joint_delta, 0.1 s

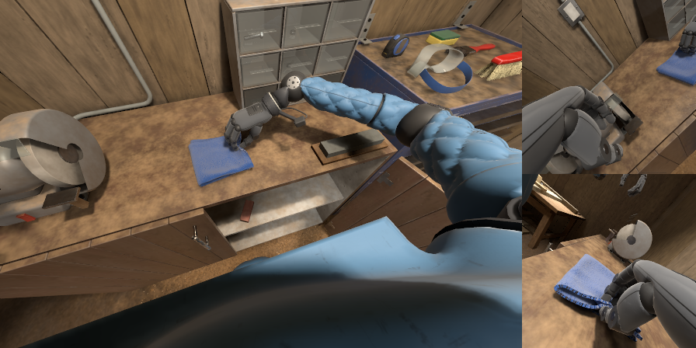R joints 70 40 -70 93 116 -54 -59, 509 -70 879, -1 35 -94, -3 93 35, 4, tips 18 39 121, 25 60 123, 6 61 124, -14 59 121. L joints 119 87 -64 134 103 -98 41, 346 347 1135, -7 1 -100, -99 15 7, 34, tips 16 -22 123, 26 -72 125, 6 -72 124, -15 -73 121. Torso joints 296. Camera 146 -20 1284, 51 -16 -84, -31 -95 0

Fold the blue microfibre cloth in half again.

R525493496508489492539496t500503499i500496499m500497499r500498500 L500501500500500500500500t500500500i501500500r500500500
